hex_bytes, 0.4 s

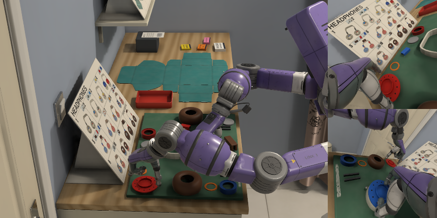R 126 950 1400, -1 99 -10, -81 -7 -58, 25, tips 16 20 107, 16 75 107, 6 45 63, -10 43 55. L -87 943 1261, 0 100 0, 86 0 -51, 61, tips 15 3 124, 15 -101 125, 7 -43 74, -10 -40 66. Base. Camera 988, -1 48 87, 100 3 0

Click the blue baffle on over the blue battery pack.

8057FC80C800800800ADC7EF7CC8267F383C81A800800800800800800800800800800800800A308017717388018A6768800800800800800800800800800
